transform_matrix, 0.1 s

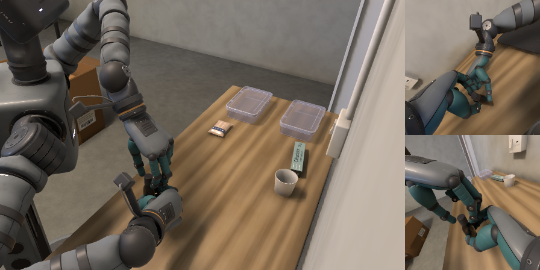R 273 -224 802, -25 80 -55, 96 29 0, 15, tips 15 30 124, 23 60 126, 6 61 126, -10 43 56, -22 42 51. L 273 -220 858, 1 1 -100, -53 85 0, 32, tips 15 -23 124, 23 -70 125, 6 -71 125, -10 -40 66, -22 -39 59. Camera 214 -754 1346, 26 78 -58, 96 -28 4
right matrix: -0.159 0.956 -0.246 0.273 0.522 0.293 0.801 -0.224 0.838 -0.001 -0.545 0.802; gripper: 0.015; thumb: 0.015 0.030 0.124; index: 0.023 0.060 0.126; middle: 0.006 0.061 0.126; ring: -0.010 0.043 0.056; little: -0.022 0.042 0.051
left matrix: -0.848 -0.530 0.006 0.273 -0.530 0.848 0.008 -0.220 -0.009 0.004 -1.000 0.858; gripper: 0.032; thumb: 0.015 -0.023 0.124; index: 0.023 -0.070 0.125; middle: 0.006 -0.071 0.125; ring: -0.010 -0.040 0.066; little: -0.022 -0.039 0.059

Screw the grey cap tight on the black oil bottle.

right matrix: -0.158 0.956 -0.246 0.273 0.522 0.293 0.801 -0.224 0.838 -0.002 -0.546 0.802; gripper: 0.000; thumb: 0.017 0.049 0.118; index: 0.022 0.050 0.122; middle: 0.006 0.052 0.122
left matrix: -0.675 -0.737 0.005 0.274 -0.737 0.675 0.000 -0.221 -0.003 -0.003 -1.000 0.858; index: 0.023 -0.071 0.125; little: -0.021 -0.039 0.059
